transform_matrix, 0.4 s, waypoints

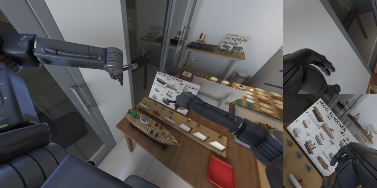R 591 -45 1019, 7 1 -100, 100 0 7, 15, tips 14 20 91, 14 58 92, 5 37 62, -8 34 55, -18 33 50. L 490 288 1202, 8 -1 -100, -74 -67 -5, 26, tips 12 -21 104, 19 -59 106, 6 -59 105, -8 -34 55, -18 -33 50. Base. Camera 131 30 1517, 67 26 -69, 35 -94 0
right matrix: 0.000 0.998 0.066 0.591 1.000 0.000 0.006 -0.045 0.006 0.066 -0.998 1.019; gripper: 0.015; thumb: 0.014 0.020 0.091; index: 0.014 0.058 0.092; middle: 0.005 0.037 0.062; ring: -0.008 0.034 0.055; little: -0.018 0.033 0.050
left matrix: 0.671 -0.736 0.085 0.490 -0.738 -0.674 -0.013 0.288 0.067 -0.054 -0.996 1.202; gripper: 0.026; thumb: 0.012 -0.021 0.104; index: 0.019 -0.059 0.106; middle: 0.006 -0.059 0.105; ring: -0.008 -0.034 0.055; little: -0.018 -0.033 0.050
base: 0.000 0.000 0.000

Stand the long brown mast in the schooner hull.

right matrix: 0.364 0.929 0.063 0.634 0.931 -0.363 -0.023 -0.203 0.002 0.067 -0.998 1.019; thumb: 0.013 0.020 0.091; index: 0.014 0.058 0.091; ring: -0.008 0.034 0.056
left matrix: 0.672 -0.736 0.085 0.490 -0.738 -0.675 -0.012 0.288 0.066 -0.054 -0.996 1.202; ring: -0.008 -0.034 0.054
